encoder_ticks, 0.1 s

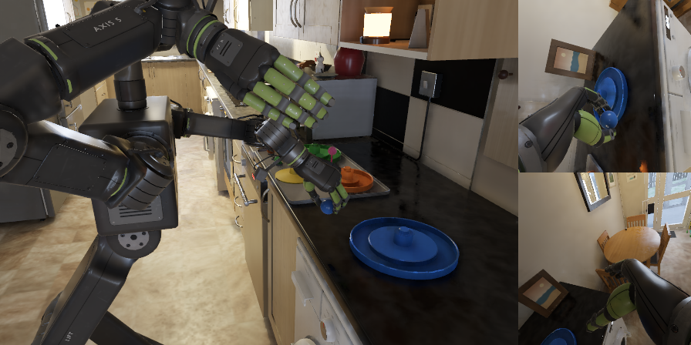R joints 44 129 15 132 97 -91 136, 293 -379 432, 79 6 -61, 8 -100 0, 96, tips 15 -12 123, 21 106 124, 4 106 125, -13 107 122, -28 104 102. L joints 77 6 -76 107 35 -93 32, 458 -90 106, 37 27 -89, -64 77 -4, 31, tips 16 -22 125, 24 -69 126, 6 -68 125, -10 -43 56, -22 -42 51. Torso joints 430. Base. Camera 128 -881 528, 18 91 -37, 98 -20 -1
2550,3512,2215,3553,3156,1013,3590,96,15,-12,123,21,106,124,4,106,125,-13,107,122,-28,104,102,2924,2112,1182,3266,2450,992,2412,31,16,-22,125,24,-69,126,6,-68,125,-10,-43,56,-22,-42,51,430,0,0,2048

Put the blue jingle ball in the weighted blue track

2550,3513,2215,3553,3156,1013,3590,96,15,-12,123,21,106,124,4,106,125,-13,107,122,-28,104,102,2927,2104,1180,3238,2452,1028,2380,17,18,-37,122,23,-60,124,6,-62,123,-10,-43,56,-22,-42,51,430,0,0,2048
